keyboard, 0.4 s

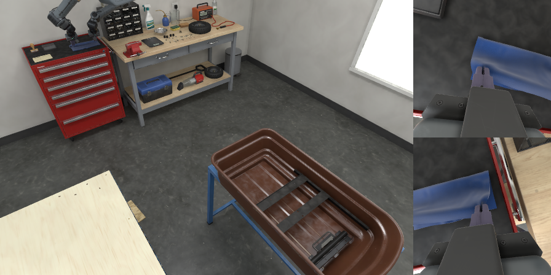R -1066 1025 2508, -28 82 49, 87 0 50, 4. L -1242 1027 2410, -31 85 42, 79 -1 61, 3. Base. Camera 2049, 0 68 74, 100 0 0

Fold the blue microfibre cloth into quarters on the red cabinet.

R> a15 r63 w10 k1 q2 l1 x1 L> a14 r60 w13 j1 x3
